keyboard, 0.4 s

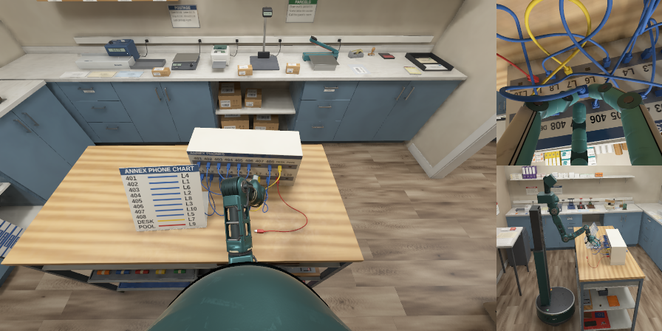R 18 675 455, 4 67 74, -70 -51 50, 14, tips 0 -9 153, 18 10 155, -14 8 153. Base. Head 0 50. Camera 828, 0 77 64, 100 0 0

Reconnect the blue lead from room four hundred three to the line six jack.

> d2 f18 w21 x13
